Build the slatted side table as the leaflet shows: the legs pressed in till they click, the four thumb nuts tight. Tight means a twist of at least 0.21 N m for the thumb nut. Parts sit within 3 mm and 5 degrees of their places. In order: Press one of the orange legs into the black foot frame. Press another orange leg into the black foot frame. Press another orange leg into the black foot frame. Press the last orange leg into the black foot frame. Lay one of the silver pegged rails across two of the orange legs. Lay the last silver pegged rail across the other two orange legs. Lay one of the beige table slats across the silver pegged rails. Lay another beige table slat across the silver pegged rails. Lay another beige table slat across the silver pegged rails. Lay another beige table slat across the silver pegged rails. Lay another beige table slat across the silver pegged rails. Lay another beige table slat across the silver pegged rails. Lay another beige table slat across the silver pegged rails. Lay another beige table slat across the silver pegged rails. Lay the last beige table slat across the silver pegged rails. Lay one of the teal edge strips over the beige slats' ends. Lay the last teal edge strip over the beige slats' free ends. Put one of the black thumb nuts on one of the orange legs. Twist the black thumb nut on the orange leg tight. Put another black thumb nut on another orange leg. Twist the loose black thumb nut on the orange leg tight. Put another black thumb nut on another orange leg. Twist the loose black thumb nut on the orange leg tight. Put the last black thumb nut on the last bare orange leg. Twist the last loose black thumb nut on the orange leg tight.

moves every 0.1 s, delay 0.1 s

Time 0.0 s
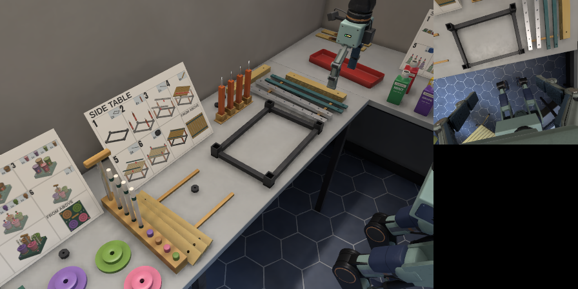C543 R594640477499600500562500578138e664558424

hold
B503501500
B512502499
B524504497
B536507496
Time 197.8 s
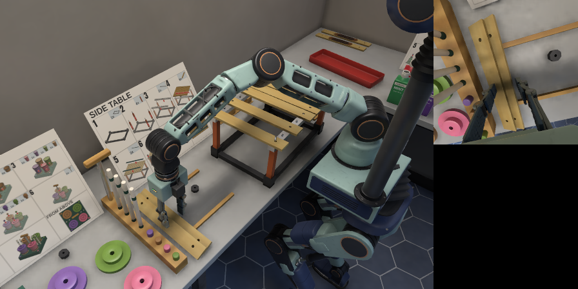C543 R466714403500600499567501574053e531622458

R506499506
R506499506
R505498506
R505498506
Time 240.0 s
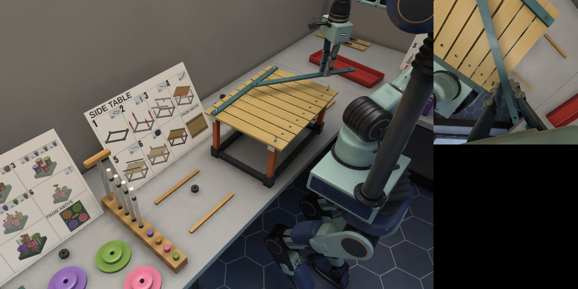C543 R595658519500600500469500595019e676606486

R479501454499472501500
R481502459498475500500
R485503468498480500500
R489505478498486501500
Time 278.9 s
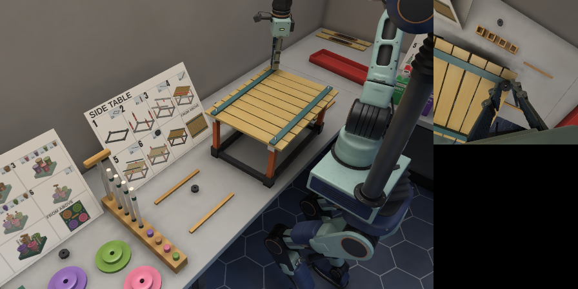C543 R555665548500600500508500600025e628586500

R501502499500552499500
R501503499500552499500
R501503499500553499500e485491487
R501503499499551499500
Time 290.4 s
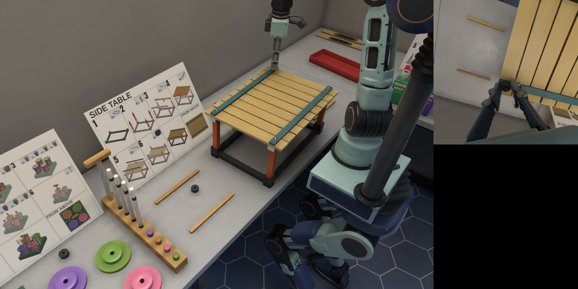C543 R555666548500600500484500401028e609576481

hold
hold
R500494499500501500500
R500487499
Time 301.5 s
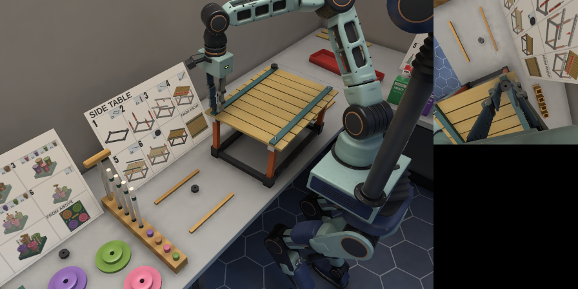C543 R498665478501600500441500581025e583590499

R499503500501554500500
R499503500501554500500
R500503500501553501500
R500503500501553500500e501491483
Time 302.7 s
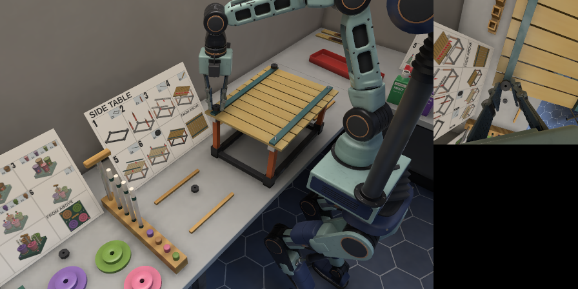C543 R498664478500600500595500468025e584579475

R500504501501553500500e498499495
R500504501501552500500
R500504501501543500500
R501504500501532499515
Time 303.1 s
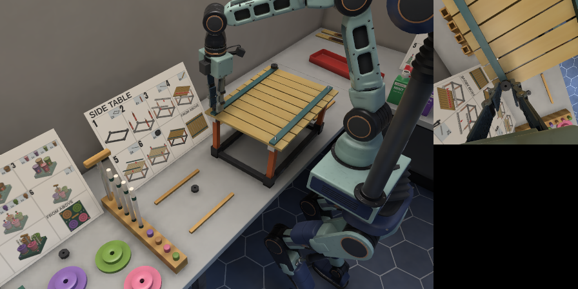C543 R498664478500600500549500413025e584578472

R501504500501517499509
R500502500501506500500
hold
R500500500500498500500
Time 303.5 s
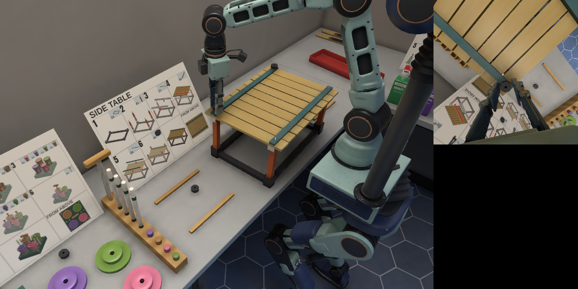C543 R498665478501600501535500406034e583578471

R500500500500489500500
R500500500500477500500
R500500500499463500500
R500500500499453500500
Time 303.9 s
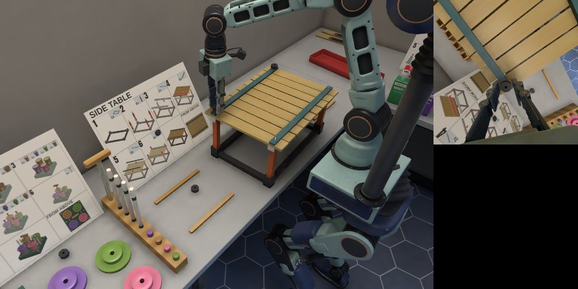C543 R498665478501600501564500423034e584578472

R500500500499447500500e501502511
R500500500500447499500
R500500500500448499500
R499500499499447500500
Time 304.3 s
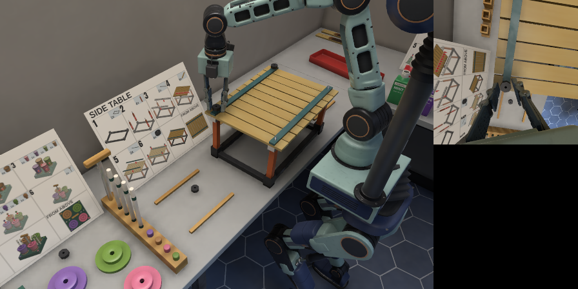C543 R498665478501600501598499482034e584579476

R500500500499448500500e501504514
R500501501499447499500
R500500500499446499500
R500500500499447500500
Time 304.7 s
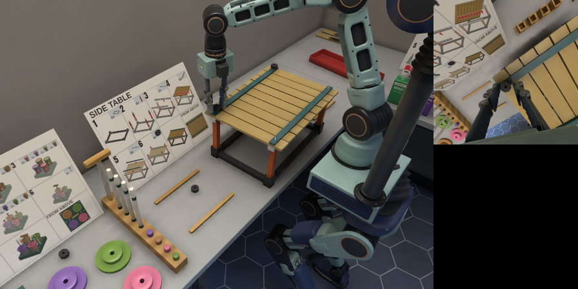C543 R498666478501600500582499557034e584581481

R500500500500446500500e501507517
R500500500500447500500
R499500500499447499500
R500500500499447499500e497511520
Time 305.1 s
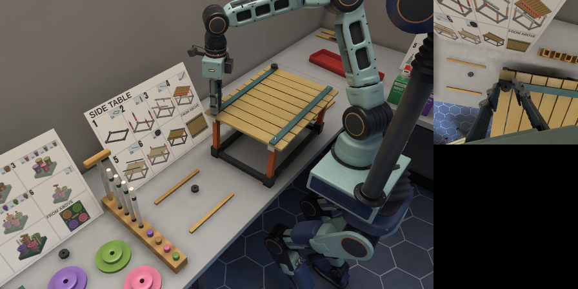C543 R498665478501600501506499600034e584584489

R500500500500446500500
R500500500500447500500e498513521
R500500500500447499500
R500500501500448499500
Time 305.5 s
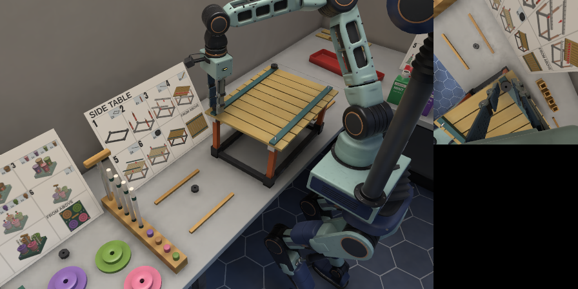C543 R498666478501600501433500574034e583590498

R500500500499447500500e495517522
R500500499499448500500
R499501500500447499500
R500500500500446499500e492520518
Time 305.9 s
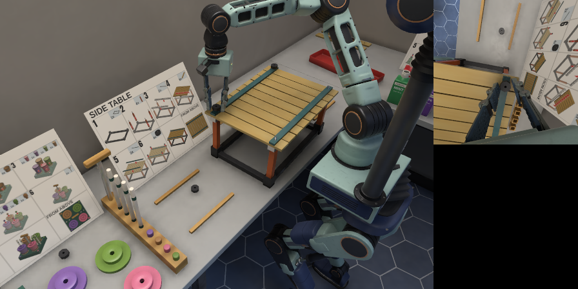C543 R498666478501600501400501503034e581597507

R500500500500447500500
R500500501500448500500e492521516
R500500500500447499500
R499500500500449499500
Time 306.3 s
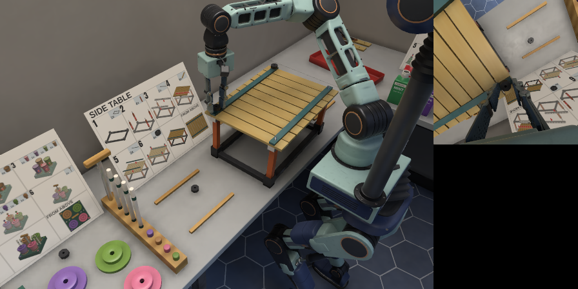C543 R498665478500600501422501438034e578604513

R500500499500458500500
R500500499500470500500e494513508
R500500500500484500500
hold
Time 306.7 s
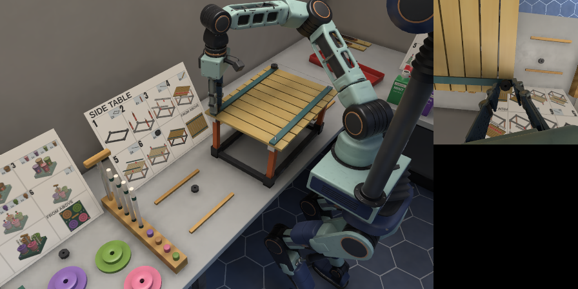C543 R498665478500600501467501406034e575611517

hold
R500500500500500500466
hold
hold
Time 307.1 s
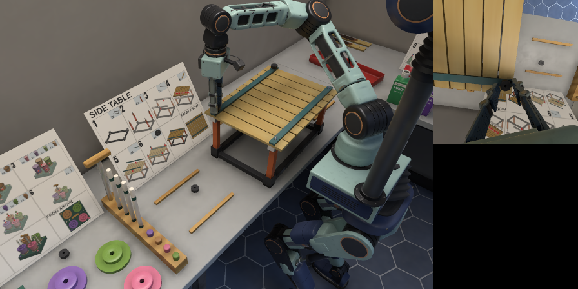C543 R498665478500600501468501405026e575611517

hold
hold
hold
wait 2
R500500500500511500500
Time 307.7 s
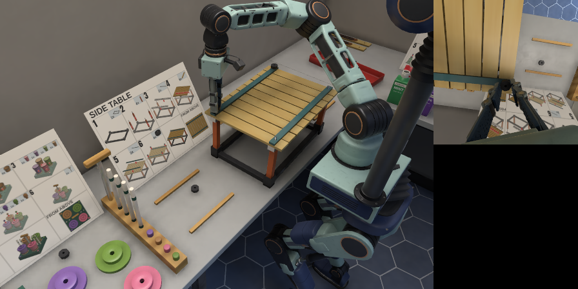C543 R498666478500600501468501405025e575611517

R500500500500525500500
R500500500500538500500
R500501500500548500500e507483489
R500501500500553500500
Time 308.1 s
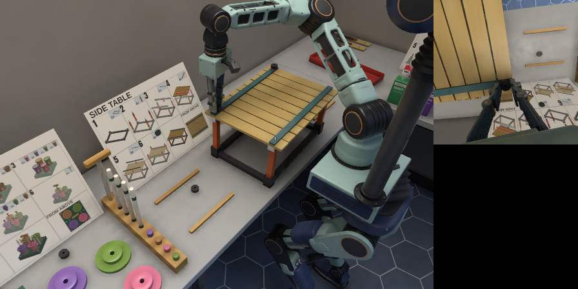C543 R498665478501600500431501427025e578605514

R500501499500554500500
R500501499501554500500e507481484
R500501499501553500500
R500501499500554501500
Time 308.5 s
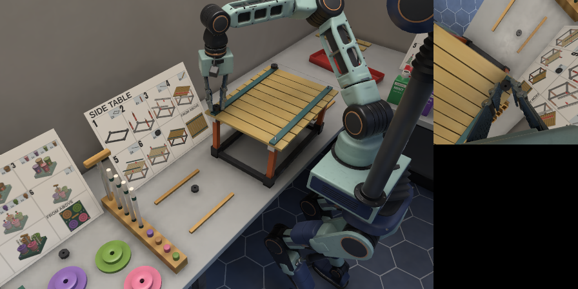C543 R498665478501600501401501489025e580599509

R499502499501553501500e506483481
R499502499501554500500
R499502499501554500500
R499502499501554501500e504485479
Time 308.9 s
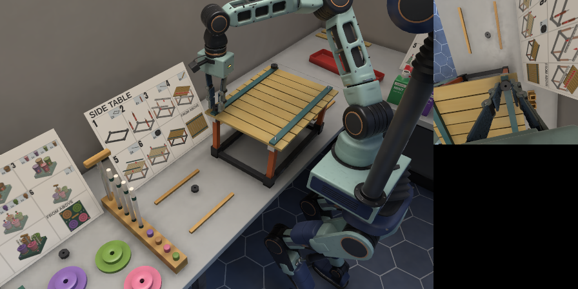C543 R498665478501600500424501565025e583591500

R499502499501553501500
R499502500501554500500
R499502500501554500500
R499503500502554500500e501491481
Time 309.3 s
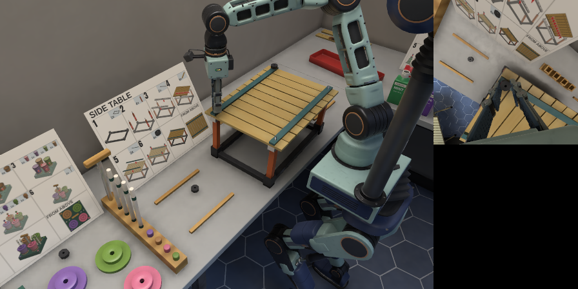C543 R498665478501600500495500600025e584585491

R499503500502555500500
R499503501502555500500
R499503501502553500500e500494486
R499503501502554500500
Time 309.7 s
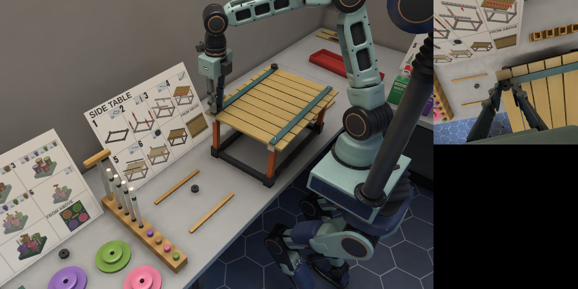C543 R498665478501600500570500572025e584581483

R500503501502553500500
R500503501502554500500
R500503501501554500500
R500503501501553499500e498499493
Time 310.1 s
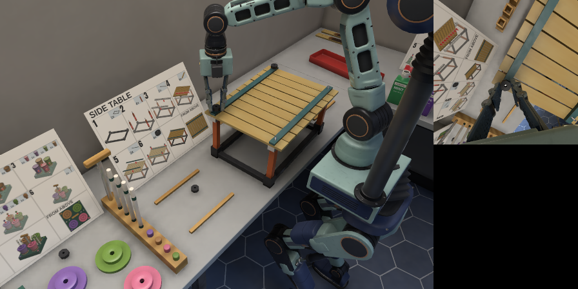C543 R498665477500600500600500498025e584579477

R500503501501553499500
R501503501501554500500
R501503501502553499500
R501503501501542499500
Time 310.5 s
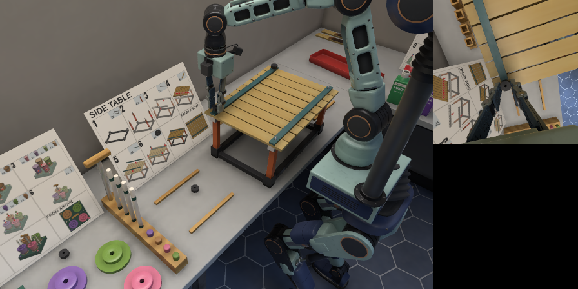C543 R498665478500600500568500426025e584578473

R501503501501531499515
R501503501501516499509
hold
hold
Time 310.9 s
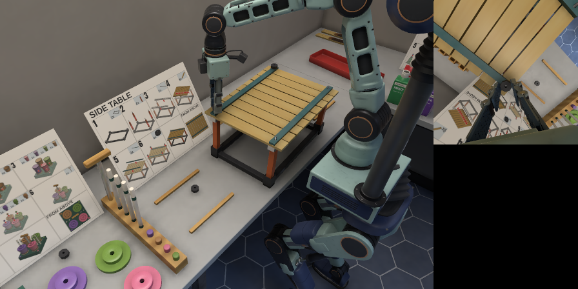C543 R498666478501600500526500403033e583578471

R501500499500498500500
R500500499500489500500e501501504
R500500500500477500500
R500500501500463500500
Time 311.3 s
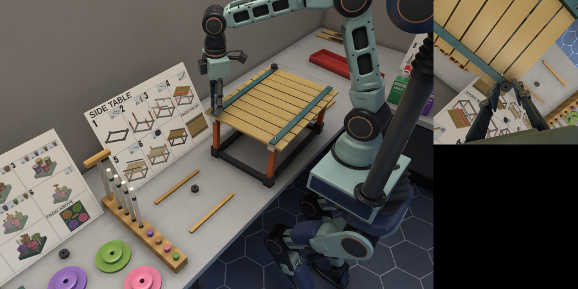C543 R498666478501600500532500405034e583578471

R500500500500453500500
R500500499499448500500
R500501500499447499500e500503512
R500501501499446499500
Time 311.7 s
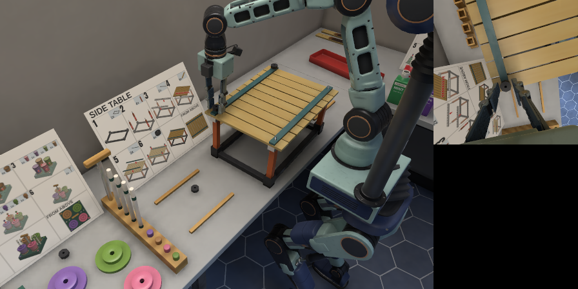C543 R498666478500600501588500453034e584579475

R500500500499447500500
R500499499499447500500
R500500500500447500500e500505514
R500500501500447499500
